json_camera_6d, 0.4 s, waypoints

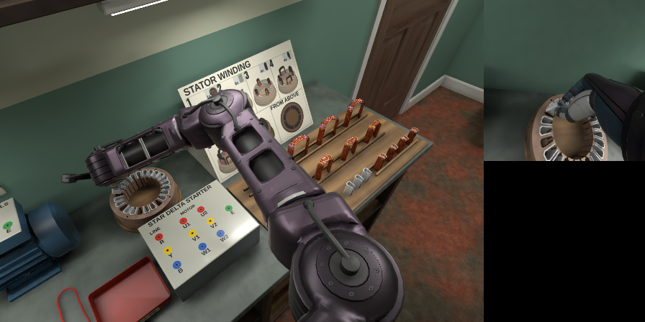R -330 57 727, -22 67 71, -16 -74 65, 1, tips 13 29 105, 13 48 106, 6 37 56, -8 35 49, -18 34 45. Base. Camera 674, -4 -67 -74
{"arm": {"position": [-0.330, 0.057, 0.727], "rotation": [-0.962, -0.032, -0.270, -0.158, -0.744, 0.649], "gripper": 0.001, "thumb": [0.013, 0.029, 0.105], "index": [0.013, 0.048, 0.106], "middle": [0.006, 0.037, 0.056], "ring": [-0.008, 0.035, 0.049], "little": [-0.018, 0.034, 0.045]}, "base": [0.000, 0.000, 0.000]}

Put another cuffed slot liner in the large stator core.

{"arm": {"position": [-0.330, 0.061, 0.730], "rotation": [-0.961, -0.032, -0.274, -0.159, -0.747, 0.645], "gripper": 0.000, "thumb": [0.013, 0.036, 0.103], "index": [0.014, 0.040, 0.104], "middle": [0.006, 0.037, 0.056], "ring": [-0.008, 0.035, 0.049], "little": [-0.018, 0.034, 0.045]}, "base": [0.000, 0.000, 0.001]}
